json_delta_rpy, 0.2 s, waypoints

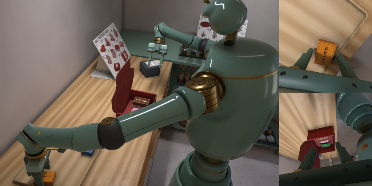R 478 -183 1001, -18 54 -82, -94 -33 -1, 55. L 488 605 839, 0 -1 -100, -59 81 -1, 69. Base. Camera -74 860 1597, 43 -70 -56, -83 -55 5

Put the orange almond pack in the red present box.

{"right": {"position": {"x": -0.1, "y": -0.2, "z": 0.0}}, "left": {"position": {"x": 0.6, "y": 0.6, "z": -9.9}, "rotation": {"roll": 0.1, "pitch": -0.1, "yaw": 0.0}}}
